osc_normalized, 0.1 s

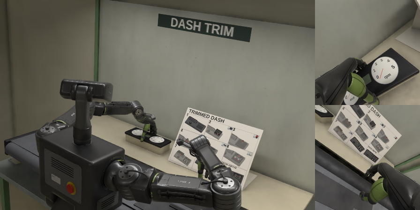R 439 -290 109, 0 0 -100, 100 0 0, 46, tips 15 16 124, 24 77 126, 7 77 125, -10 40 66, -21 39 59. L 721 234 37, 2 0 -100, -100 0 -2, 96, tips 15 10 124, 21 -101 125, 4 -101 125, -13 -101 121, -28 -95 107. Base. Camera -781 -904 887, 76 56 -33, 61 -79 8

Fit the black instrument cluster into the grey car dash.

[0.000, 0.000, 0.000, 0.000, 0.000, 0.000, 0.04, 0.000, 0.000, 0.000, 0.000, 0.000, 0.000, 0.000, 0.000, 0.000, 0.000, 0.000, 0.000, 0.000, 0.000, 0.000, 0.001, 0.000, 0.026, 0.000, 0.000, 0.000, -0.70, 0.000, 0.000, 0.000, 0.000, 0.000, 0.000, 0.000, 0.000, 0.000, 0.000, 0.000, 0.000, 0.000, 0.000, 0.000, 0.000, 0.000, 0.000]
